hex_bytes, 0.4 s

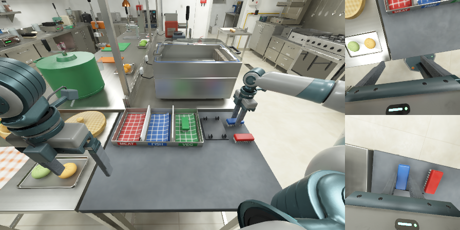R 353 515 537, 0 100 0, 8 0 -100, 37. L -247 358 176, 0 100 1, 100 0 -2, 128. Base. Camera 546, 0 66 75, 100 0 0

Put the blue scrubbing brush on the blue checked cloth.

80D7FD6547FF7FB828C9C800800800800800800000800800800
